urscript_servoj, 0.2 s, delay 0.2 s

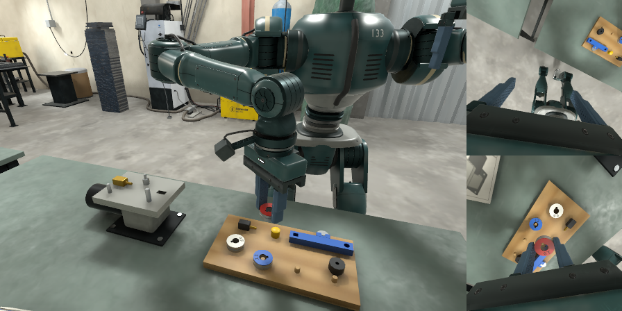R joints 90 43 -95 96 -91 85 -73, 486 -202 122, 0 0 -100, -81 -59 0, 36. L joints 106 44 -63 120 -59 115 -94, 310 168 361, 0 0 -100, 0 -100 0, 110. Torso joints 405. Base. Camera 869 -229 420, -89 -9 -44, -10 100 0
servoj([1.5647, 0.7584, -1.6558, 1.6776, -1.5847, 1.4821, -1.2827]) # right
rq_move(172) # right
servoj([1.8443, 0.7746, -1.1022, 2.0990, -1.0249, 2.0095, -1.6433]) # left
rq_move(0) # left
set_torso([0.405])
set_base([0.000, 0.000, 0.0000])

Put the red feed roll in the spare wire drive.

servoj([1.5936, 0.8417, -1.6540, 1.7257, -1.5658, 1.5032, -1.0174]) # right
rq_move(254) # right
servoj([1.8478, 0.7728, -1.1011, 2.0962, -1.0219, 2.0117, -1.6423]) # left
set_torso([0.404])
